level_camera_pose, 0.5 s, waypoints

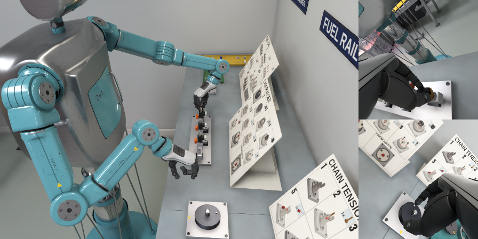R -19 682 627, 0 100 0, 100 0 -9, 22, tips 15 21 124, 15 73 125, 6 43 74. L 68 756 1148, -1 100 0, 85 1 53, 4, tips 18 -34 125, 15 -62 125, 7 -45 62. Base. Camera 1704, -3 58 81, 100 6 0
R495670407500600500600500491022t500500500i500500500m500500500 L517689537499600500585501553004t500500500i500500500m500500500 B500500500

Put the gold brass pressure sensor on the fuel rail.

L517689537499600500511500599009t500504500i500497500
